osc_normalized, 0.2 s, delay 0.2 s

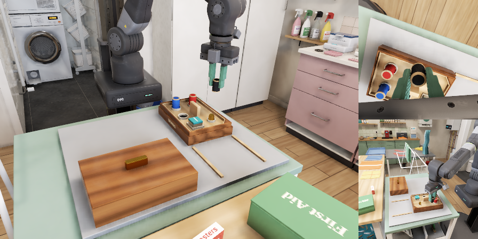R 539 168 139, 0 0 -100, 89 46 0, 24. Base. Camera 1202 -292 435, -79 39 -48, 43 90 2

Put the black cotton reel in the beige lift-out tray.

[0.023, -0.261, -0.006, -0.004, -0.008, 0.087, 0.67, 0.000, 0.000, 0.000]
